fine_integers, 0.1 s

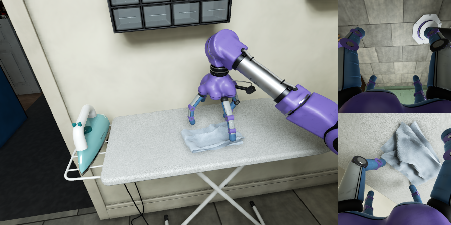R 663 -373 935, 6 -5 -100, 60 80 0, 115, tips 0 -48 180, 138 0 162, 0 87 179, -121 0 173. L 444 406 1080, 0 0 -100, 0 -100 0, 195, tips 0 110 179, 110 0 179, 0 -110 179, -110 0 179. Camera 360 209 1357, 58 -63 -52, -76 -65 -7
66296,-37254,93470,9637,29104,-362,11512,0,-4772,17967,13822,25,16151,9,8700,17909,-12140,-2,17299,44395,40561,108041,31415,2,0,19540,0,10979,17881,10987,0,17877,-3,-10986,17877,-10986,-6,17877

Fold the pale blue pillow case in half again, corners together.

66169,-37443,91582,9571,29319,-192,11517,0,-4742,17959,13835,26,16116,9,8748,17915,-12104,-2,17302,44398,40559,108043,31415,1,1,19540,0,10979,17881,10987,0,17877,-3,-10987,17877,-10987,-6,17877
